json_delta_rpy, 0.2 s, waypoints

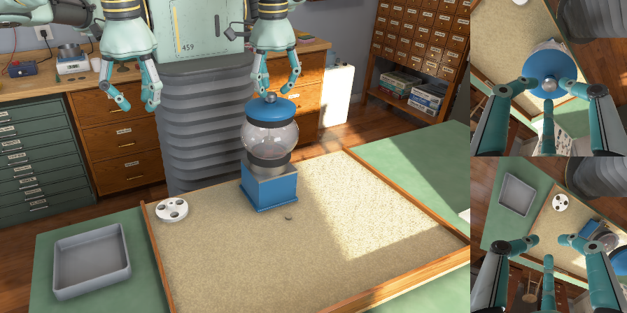R 498 -223 1137, 0 0 -100, -5 100 0, 36, tips 0 -26 147, 22 13 147, -22 13 147. L 457 65 1103, 0 0 -100, -100 1 0, 39, tips 0 28 147, 24 -14 147, -24 -14 146. Base. Camera 1120 -246 1393, -80 26 -55, 33 94 -3

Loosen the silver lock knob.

{"right": {"position": {"x": -0.4, "y": 0.0, "z": 0.2}, "index": {"index_x": 0.4, "index_y": 0.1, "index_z": 0.1}, "middle": {"middle_x": -0.4, "middle_y": 0.1, "middle_z": 0.1}}, "left": {"position": {"x": -1.3, "y": 0.2, "z": -18.2}, "rotation": {"roll": -0.1, "pitch": -0.1, "yaw": 0.0}, "thumb": {"thumb_x": 0.0, "thumb_y": 0.1, "thumb_z": 0.0}, "index": {"index_x": 0.2, "index_y": -0.3, "index_z": 0.1}, "middle": {"middle_x": 0.2, "middle_y": -0.1, "middle_z": 0.4}}, "base": {"forward": 0.1, "left": -0.2, "turn_left": 0.0}}
